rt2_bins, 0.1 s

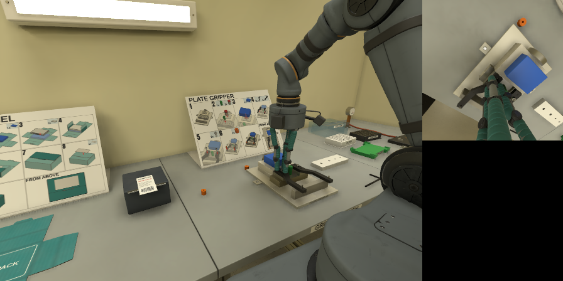R 433 -181 916, -1 0 -100, 100 -5 -1, 16. Base. Camera -21 238 1222, 88 -34 -34, -38 -93 -4

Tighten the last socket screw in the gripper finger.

0 128 128 127 128 129 175 224 128 128 128
